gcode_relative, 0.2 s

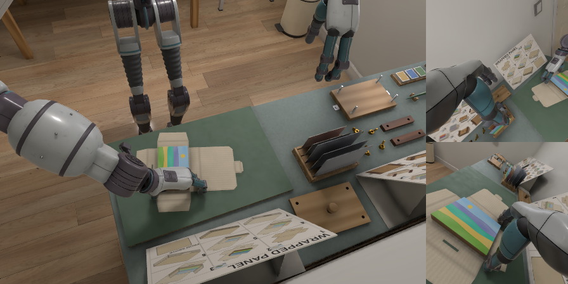R 685 -62 30, 1 3 -100, 8 100 3, 119, tips 21 -10 152, 30 130 153, 5 129 155. L 600 304 431, 2 -5 -100, -97 23 -3, 102, tips 22 3 153, 30 -119 155, 6 -120 154. Base. Camera 1029 -133 940, -46 22 -86, 30 95 8

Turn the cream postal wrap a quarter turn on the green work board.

T1 G91 G1 X-5.5 Y15.2 Z0.1 A0.1 B0.0 C6.5 S117.8
T2 G91 G1 X-9.1 Y-25.9 Z-43.3 A-2.9 B-1.6 C-11.0 S84.8
T2 M100 (thumb) 0.1 -6.4 0.5
T2 M100 (index) 0.0 7.3 0.2
T2 M100 (middle) 0.0 7.1 0.0
